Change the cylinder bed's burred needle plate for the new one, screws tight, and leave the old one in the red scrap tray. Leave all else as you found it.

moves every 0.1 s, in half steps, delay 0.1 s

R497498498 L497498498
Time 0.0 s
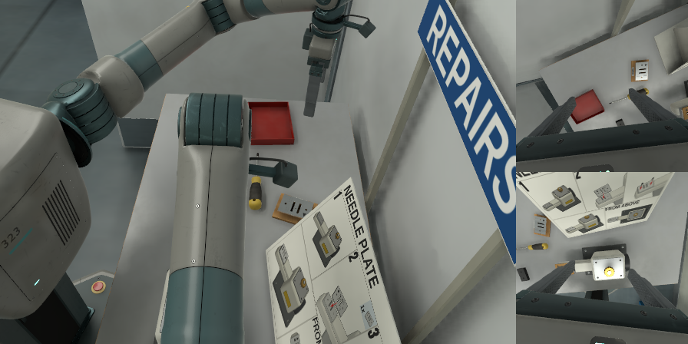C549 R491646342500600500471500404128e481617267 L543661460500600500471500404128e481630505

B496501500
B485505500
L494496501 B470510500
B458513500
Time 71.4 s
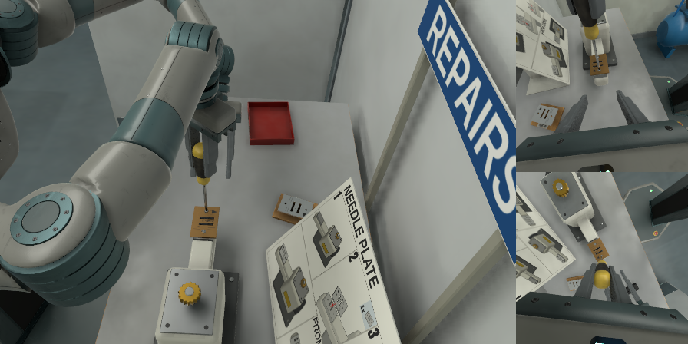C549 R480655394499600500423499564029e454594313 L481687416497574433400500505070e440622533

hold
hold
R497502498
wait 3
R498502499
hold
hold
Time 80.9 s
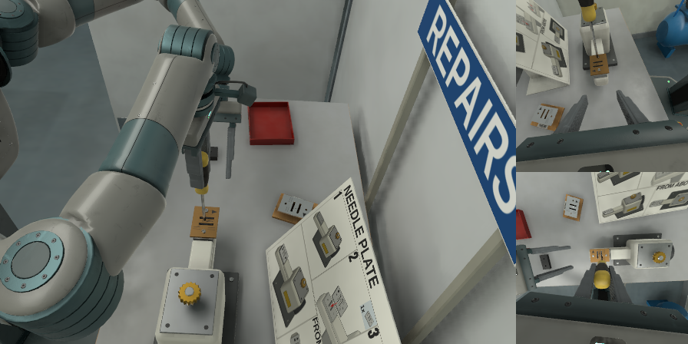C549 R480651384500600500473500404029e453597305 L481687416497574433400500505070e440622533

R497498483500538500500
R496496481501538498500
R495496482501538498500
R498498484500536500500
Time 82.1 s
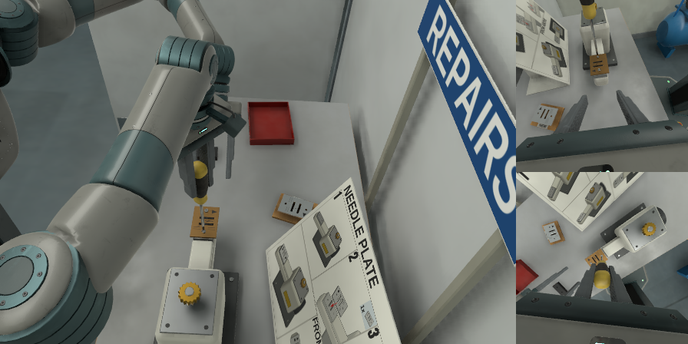C549 R480653380500600500428500430029e451596300 L481688416497574433400500505070e440622533

R495498497501502498500
hold
hold
R496498499
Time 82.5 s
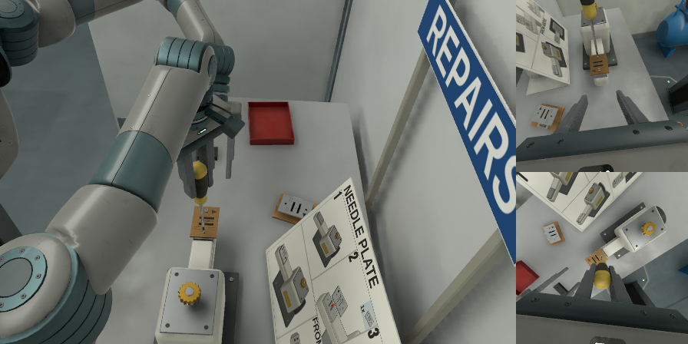C549 R479653380501600500427501431029e451596300 L481688416497574433400500505070e440622533

hold
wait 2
R497496501
hold
hold
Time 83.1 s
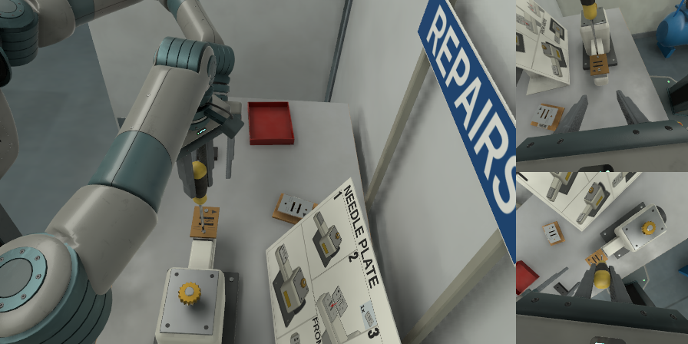C549 R479653380501600500427501431029e451596300 L481688416497574433400500505070e440622533

hold
R497498498
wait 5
R497496498
hold
R498494499
hold
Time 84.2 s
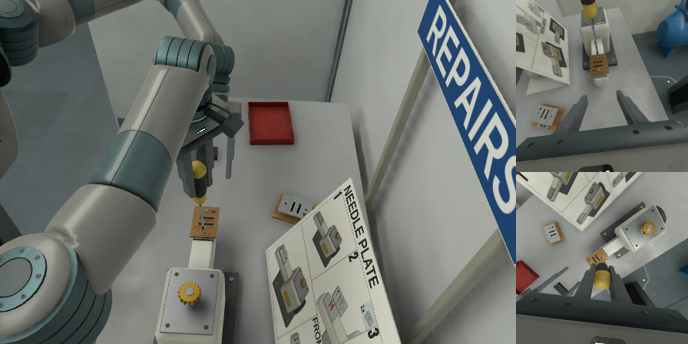C549 R479653380501600500427501431029e451596300 L481688416497574433400500505070e440622533

hold
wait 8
R496500499
hold
R497502498
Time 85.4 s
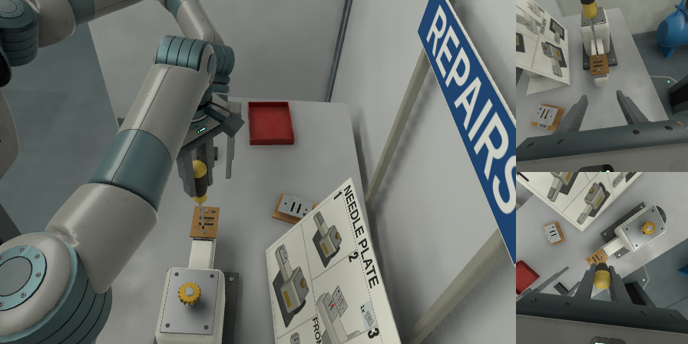C549 R479652380501600500427501431029e451595300 L481688416497574433400500505070e440622533

R497502498
R497502498
R498502499
R498502499
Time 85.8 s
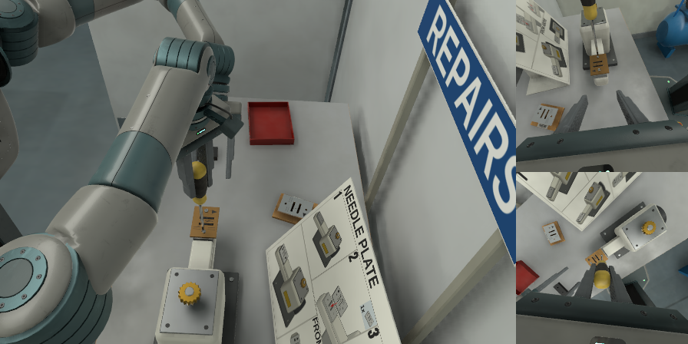C549 R479653380501600500427501431029e451596300 L481688416497574433400500505070e440622533

R498502499
R497502498
R497502498
R497502498
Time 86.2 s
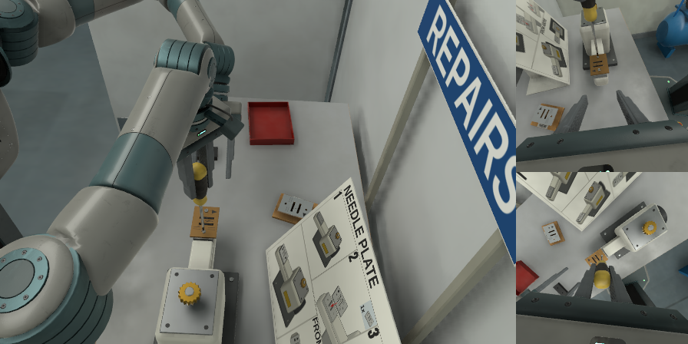C549 R479654380501600500427501431029e451596300 L481688416497574433400500505070e440622533

R497502501
R497502501
R497502501
R497502498
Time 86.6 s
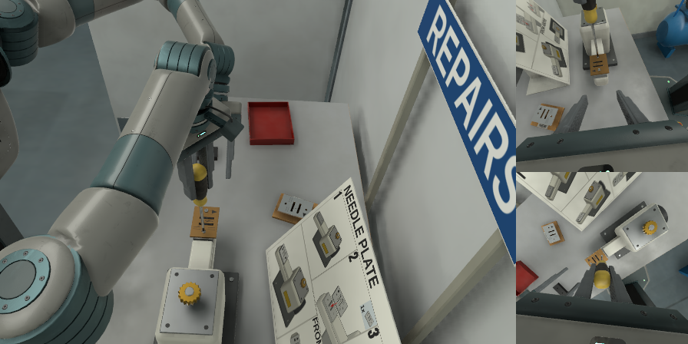C549 R479655380501600500427501431029e451597300 L481688416497574433400500505070e440622533

R497502498
hold
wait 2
R498498499
hold
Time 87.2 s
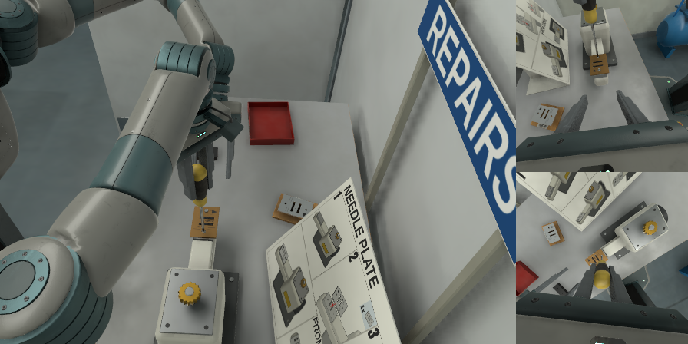C549 R479655380501600500427501431029e451597300 L481688416497574433400500505070e440622533

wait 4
R498500499
hold
R498502499
hold
hold
R496502499
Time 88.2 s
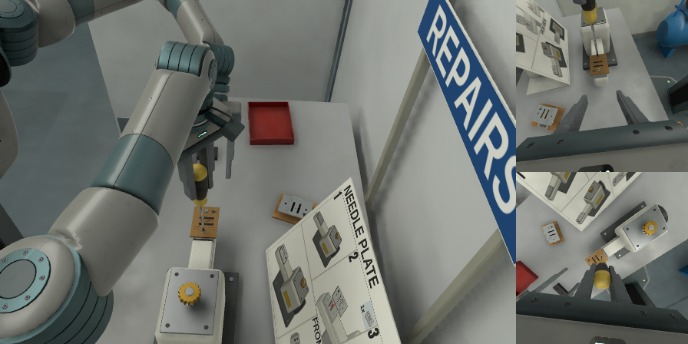C549 R479655380500600500427500431029e451597300 L481687416497574433400500505070e440622533

hold
hold
hold
R498502499
hold
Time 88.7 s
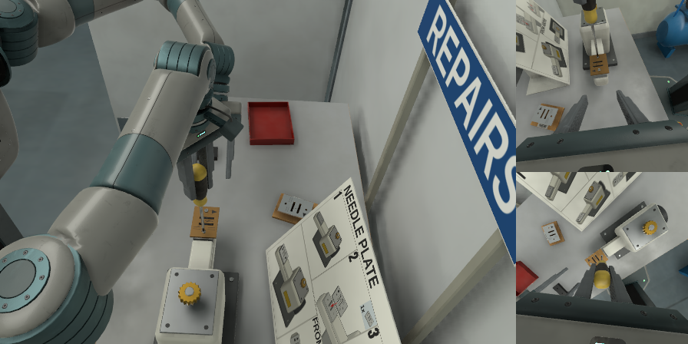C549 R479655380501600500427501431029e451597300 L481688416497574433400500505070e440622533

R499500497
hold
hold
R499502497
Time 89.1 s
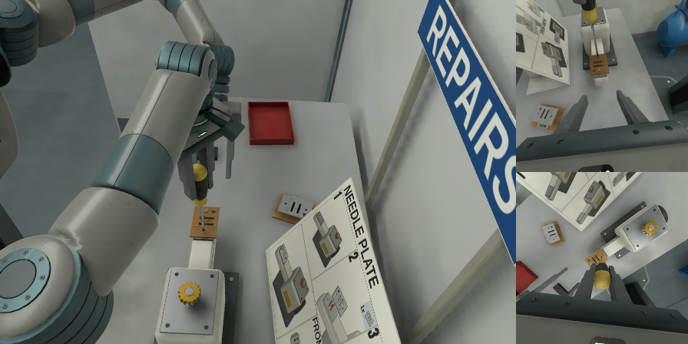C549 R479655380500600500427500431029e451597300 L481688416497574433400500505070e440622533

hold
R497502498
hold
hold
R498502499
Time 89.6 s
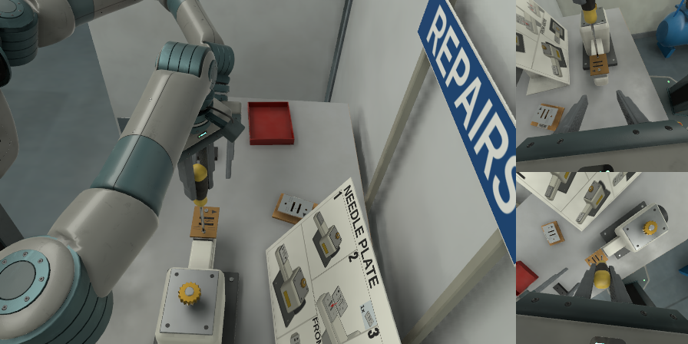C549 R479655380501600500427501431029e451597300 L481687416497574433400500505070e440622533

hold
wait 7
R497500498
R497502498
hold
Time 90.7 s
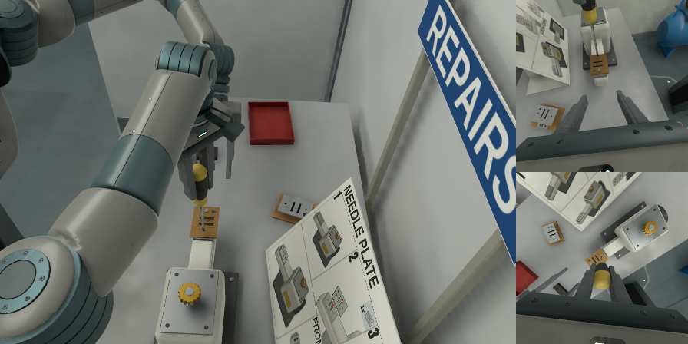C549 R479655380501600500427501431029e451597300 L481688416497574433400500505070e440622533

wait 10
R498496499
hold
R497492501
hold
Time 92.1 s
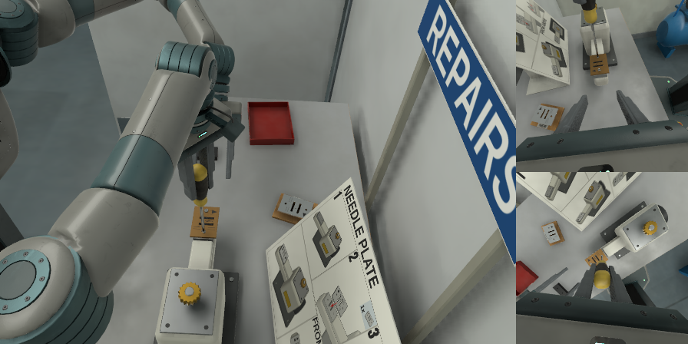C549 R480655380500600500427501431029e451597300 L481688416497574433400500505070e440622533

R496492499
hold
hold
hold
hold
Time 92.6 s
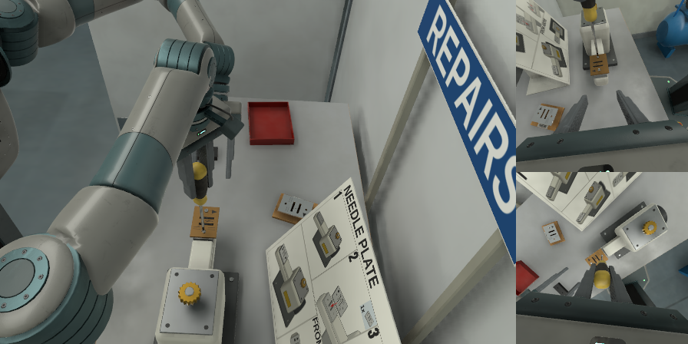C549 R479654380501600500427501431029e451596300 L481687416497574433400500505070e440622533

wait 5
R497496498
R497494498
R498492499
R498490499
R498490499
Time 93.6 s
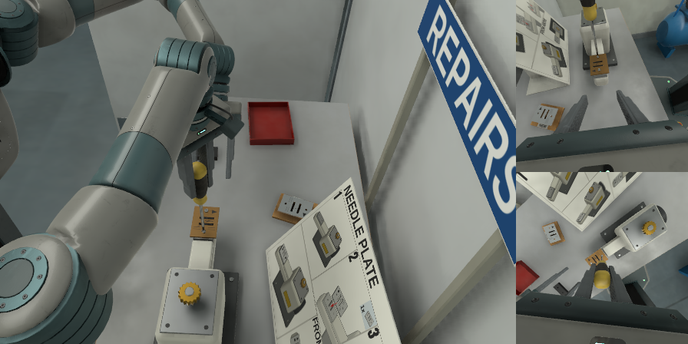C549 R479653380501600500427501431029e451596300 L481687416497574433400500505070e440622533

hold
hold
hold
R497498498500520500500
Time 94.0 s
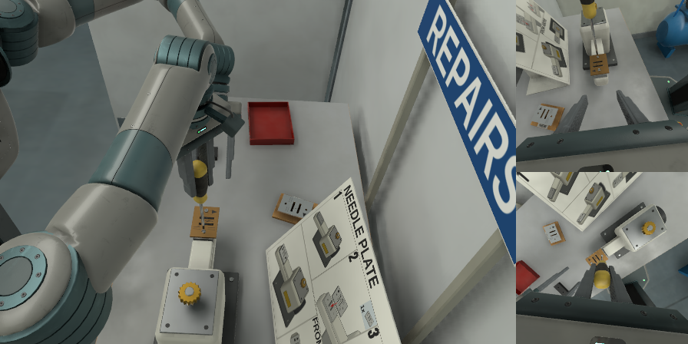C549 R479652380501600500427501431029e451596300 L481688416497574433400500505070e440622533

R498498499500554500500
R498498499500584500500
R497498501500600500500
R497498501500604500500
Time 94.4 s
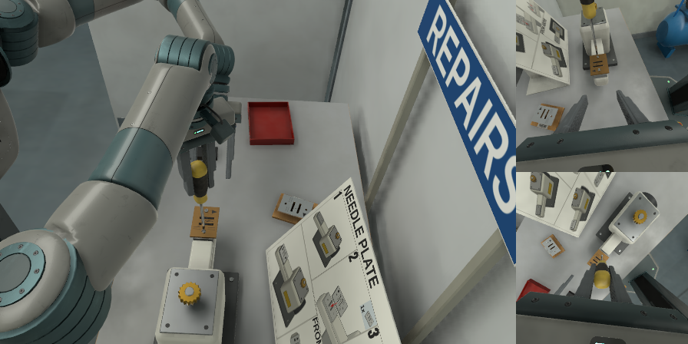C549 R480652380501600500409500459029e451595300 L481688416497574433400500505070e440622533

R498498499502606501500
R499498497502606501500
R498498499500608500500
R497496498500608500500
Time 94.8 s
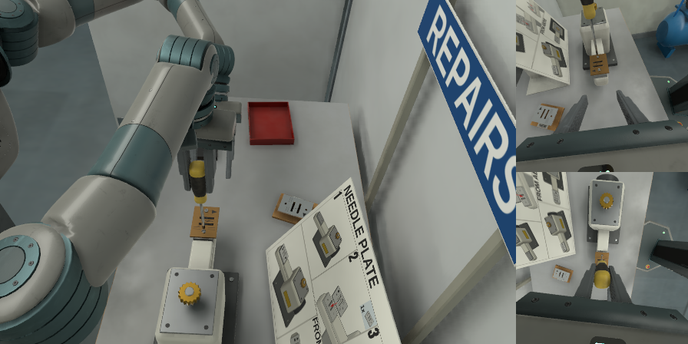C549 R480653380500600500402500520029e451592300 L481688416497574433400500505070e440622533

R496496499500608500500
R497496498500606500500
R497498498500606500500
R498498499500606500500
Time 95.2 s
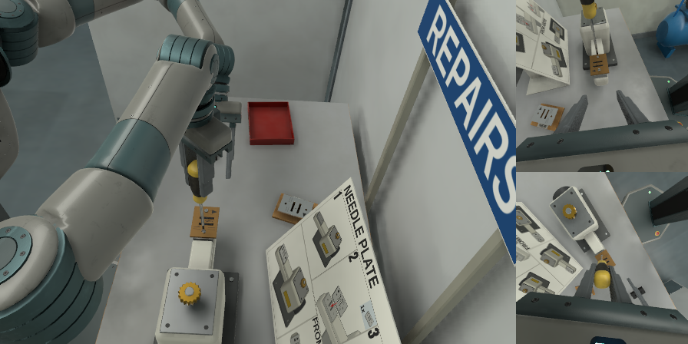C549 R479652380500600500434500575029e450590300 L481687416497574433400500505070e440622533

R498498499500608500500
R498498499500608500500
R498498499500608500500e493474503
R498496499500608500500
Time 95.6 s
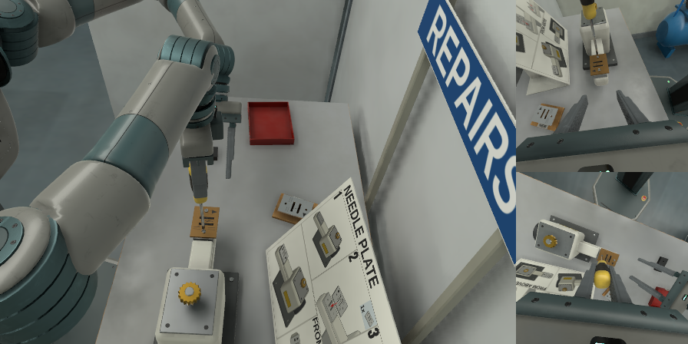C549 R479653380499600500492500600029e450587300 L481688416497574433400500505070e440622533

R497496498500606500500
R497496498500606500500
R496498499500606500500
R496498499500588500500
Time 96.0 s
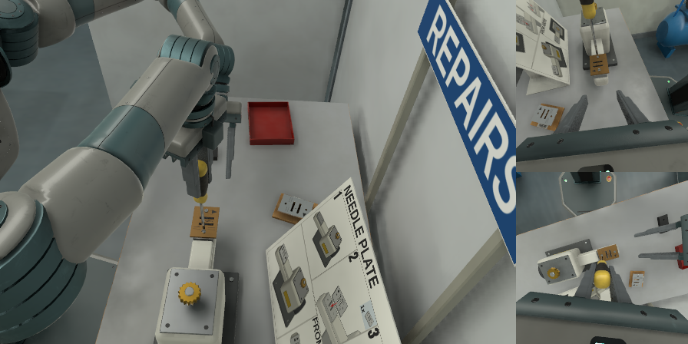C549 R479652380500600501553500585029e448582301 L481687416497574433400500505070e440623533

R498498499500554500500
R498498499500524500500
hold
hold
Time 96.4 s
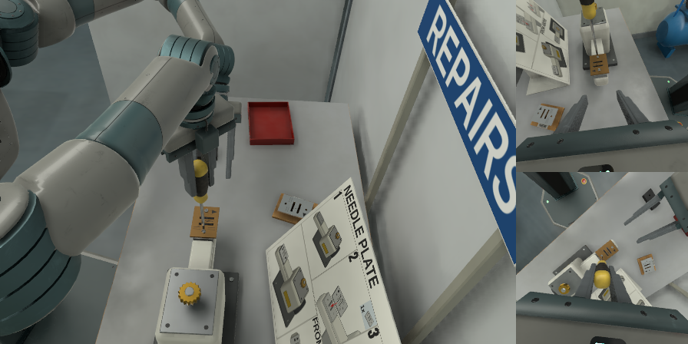C549 R480652380500600501577500564029e447579301 L481687416497574433400500505070e440623533

hold
hold
R496496499
hold
R494496498
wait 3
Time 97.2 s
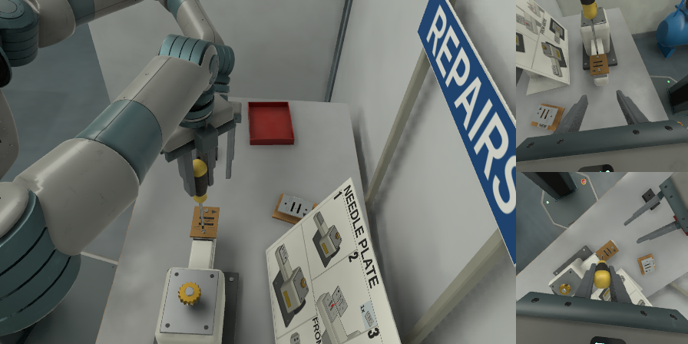C549 R479652380500600501577500564029e447579301 L481688416497574433400500505070e440623533

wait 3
R497500498
R497502498
R497504498
R498504499
R498504499
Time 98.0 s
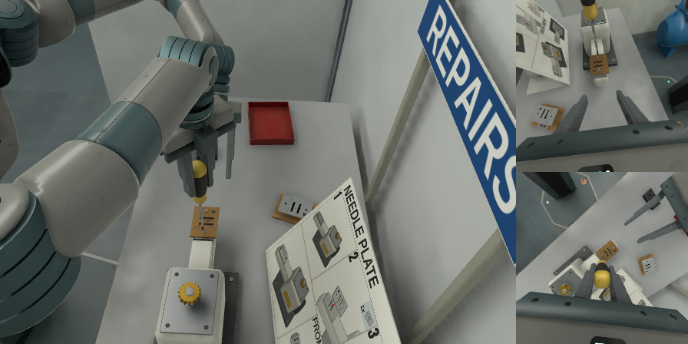C549 R479653380500600501577500564029e447579301 L481688416497574433400500505070e440623533

R497504501
R496504499
R497504498
R497504498
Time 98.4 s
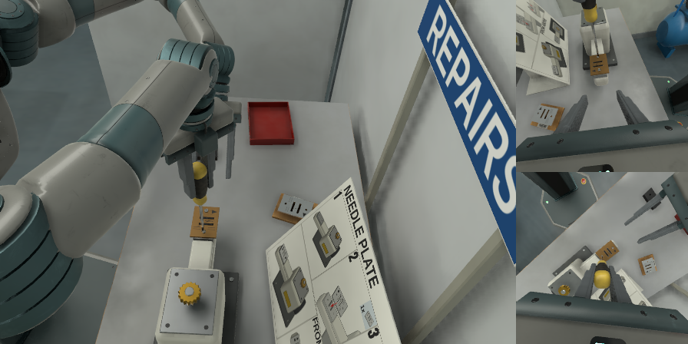C549 R479654380499600501577500564029e448580301 L481688416497574433400500505070e440623533

R498504499
R497504498
R497504498
hold
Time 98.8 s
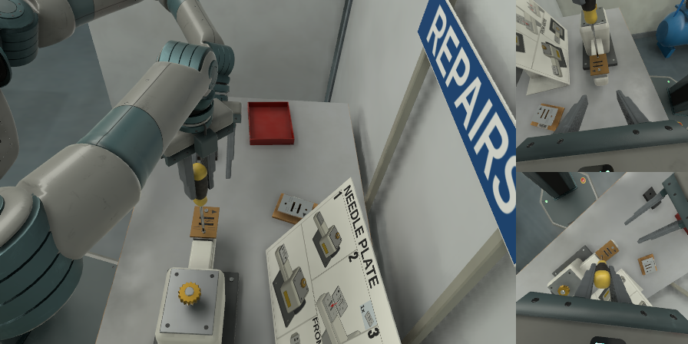C549 R479655380500600501577500564029e448580301 L481687416497574433400500505070e440623533

hold
hold
hold
R498498499500500500500
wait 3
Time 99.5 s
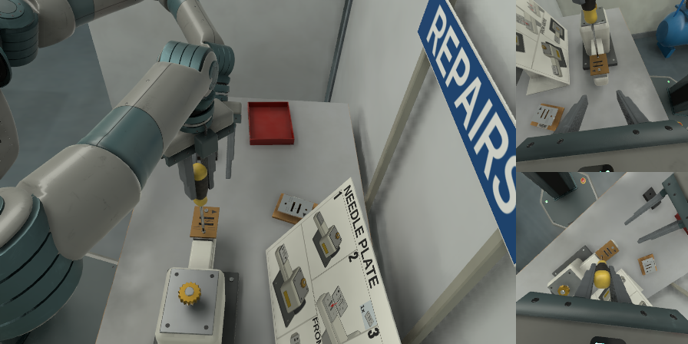C549 R479655380500600501577500564029e448580301 L481688416497574433400500505070e440623533

hold
hold
R497498498
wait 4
R497500498
R497502498
hold
R497502498500496500500
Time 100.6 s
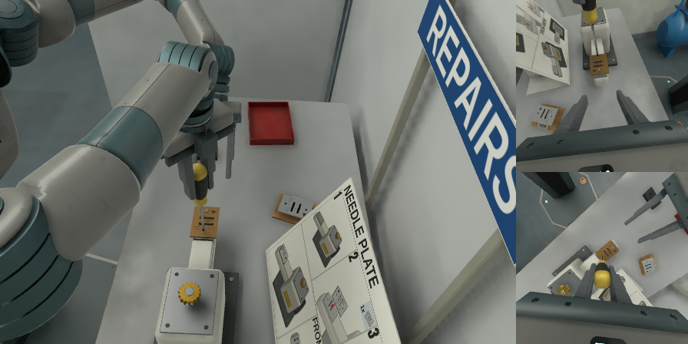C549 R479655380500600501577499564029e448580301 L481687416497574433400500505070e440623533

R497502498500490500500
R497502498500484500500
R497502498500482500500
R500502500499480502500
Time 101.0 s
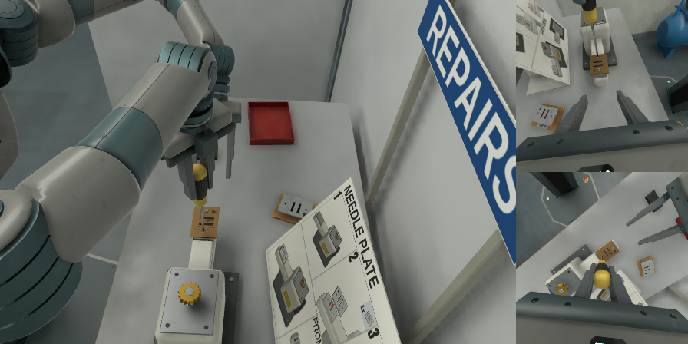C549 R479655380500600501573499568029e448580300 L481688416497574433400500505070e440623533

R500502500499480502500
R498502499500478500500
R498502499500478500500
R495502497501480498500
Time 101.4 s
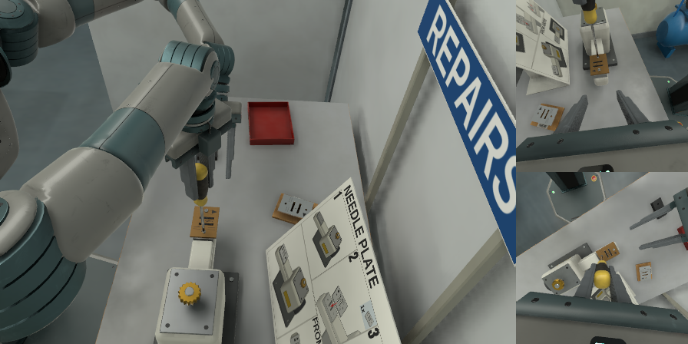C549 R479655380499600501564500577029e448581301 L481688416497574433400500505070e440623533

R498500499500480500500
R498502499500480500500
R498502499500478500500
R494502498499480497500
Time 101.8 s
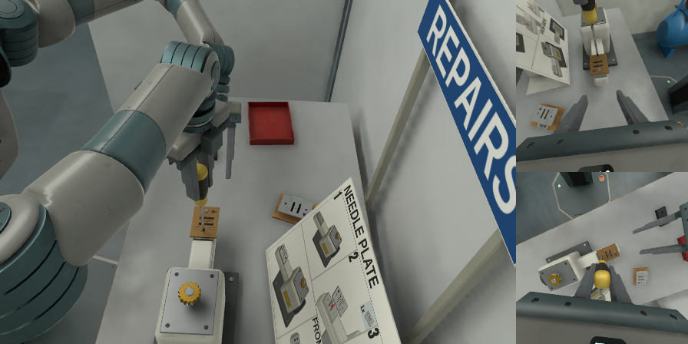C549 R479655380499600501554500584029e448582301 L481688416497574433400500505070e440623533

R495502497501480498500
R498502499500480500500
R498502499500478500500
R498502499500478500500
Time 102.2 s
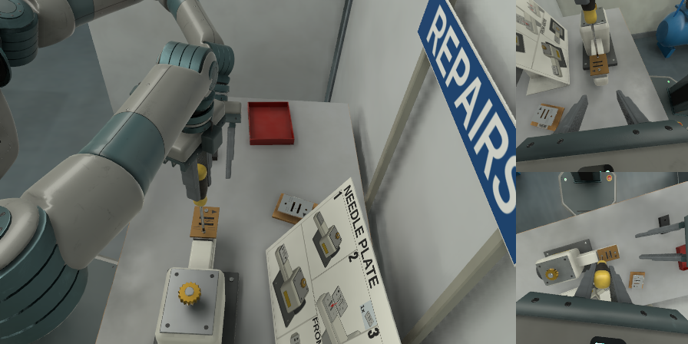C549 R479655380500600501545499589029e448583300 L481687416497574433400500505070e440623533

R498502499500480500500
R498500499500480500500
R498500499500480500500
R498500499500480500500
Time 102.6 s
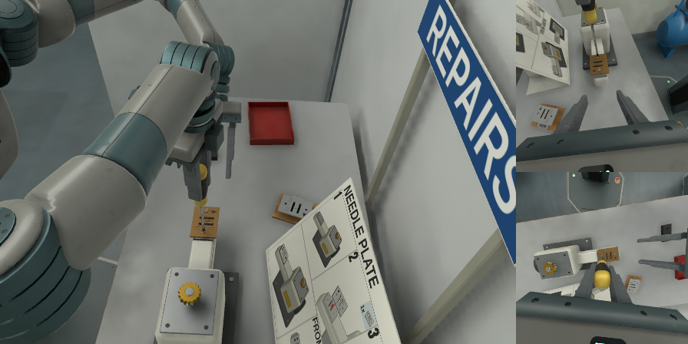C549 R479655380499600501532500595029e449584300 L481688416497574433400500505070e440623533

R495500497501480498500
R495500497501480498500
R495500497501480498500
R498502499500480500500
